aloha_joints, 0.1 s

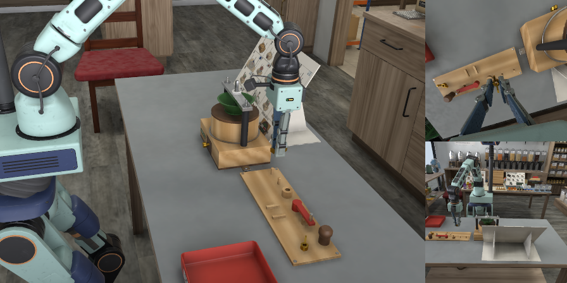R joints 3 42 -14 85 11 54 -14, 583 -124 940, 1 -1 -100, 10 99 -1, 17. Torso joints 373. Base. Camera 141 -1052 1521, 24 84 -49, 96 -27 2
[0.053, 0.726, -0.246, 1.487, 0.194, 0.945, -0.252, 0.12, 0.373, 0.000, 0.000, 0.000]

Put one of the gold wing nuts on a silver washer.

[-0.031, 0.698, -0.242, 1.467, 0.179, 0.999, -0.168, 0.00, 0.373, 0.000, 0.000, 0.000]
